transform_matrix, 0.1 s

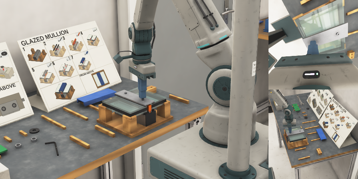R 462 -45 967, 0 1 -100, 97 -26 0, 0. Base. Camera -609 947 1558, 70 -62 -36, -67 -74 -3
matrix: 0.255 0.967 -0.002 0.462 0.967 -0.255 0.005 -0.045 0.005 -0.003 -1.000 0.967; gripper: 0.000
base: 0.000 0.000 0.000

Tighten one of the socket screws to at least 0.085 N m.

matrix: 0.293 0.956 -0.002 0.462 0.956 -0.293 0.005 -0.044 0.005 -0.003 -1.000 0.962
